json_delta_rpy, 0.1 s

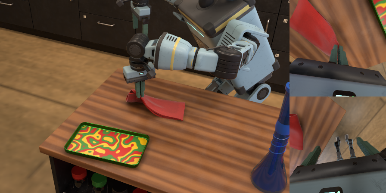R 459 20 205, 0 0 -100, 0 -100 0, 110. L 562 304 84, -3 0 -100, 100 -3 -3, 4. Camera 965 1403 891, -29 -76 -57, -94 35 1

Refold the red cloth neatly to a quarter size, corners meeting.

{"left": {"position": {"x": 3.3, "y": 1.3, "z": -6.0}, "rotation": {"roll": 0.3, "pitch": 0.4, "yaw": 0.5}, "grip": 0.00}}
